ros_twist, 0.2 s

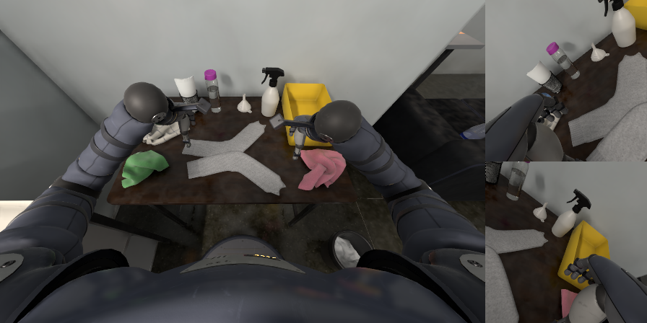R 441 -163 851, 0 0 -100, 100 -9 0, 80, tips 15 0 125, 21 94 125, 4 95 125, -12 94 122, -28 94 107. L 485 174 858, 1 0 -100, -100 -6 -1, 79, tips 15 0 125, 21 -94 125, 4 -95 125, -12 -94 122, -28 -94 108. Base. Head 0 57. Camera 119 0 1251, 54 0 -84, 0 -100 0

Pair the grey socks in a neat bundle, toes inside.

right_twist: {linear: {x: -0.112, y: 0.078, z: -0.121}, angular: {x: 0.00, y: -0.01, z: -0.16}}
right_gripper: {position: 0.070}
right_thumb: {thumb_x: 0.000, thumb_y: 0.017, thumb_z: 0.000}
right_index: {index_x: 0.000, index_y: -0.020, index_z: 0.000}
right_middle: {middle_x: 0.000, middle_y: -0.021, middle_z: 0.000}
right_ring: {ring_x: 0.000, ring_y: -0.022, ring_z: 0.000}
right_little: {little_x: 0.000, little_y: -0.020, little_z: 0.004}
left_twist: {linear: {x: -0.092, y: 0.031, z: -0.133}, angular: {x: -0.01, y: 0.02, z: 0.10}}
left_gripper: {position: 0.069}
left_thumb: {thumb_x: 0.000, thumb_y: -0.017, thumb_z: 0.000}
left_index: {index_x: 0.000, index_y: 0.020, index_z: 0.000}
left_middle: {middle_x: 0.000, middle_y: 0.021, middle_z: 0.000}
left_ring: {ring_x: 0.000, ring_y: 0.022, ring_z: 0.000}
left_little: {little_x: 0.002, little_y: 0.028, little_z: 0.009}
cmd_vel: {linear: {x: 0.000, y: 0.000}, angular: {z: 0.00}}
head: {pan: 0.00, tilt: 0.00}
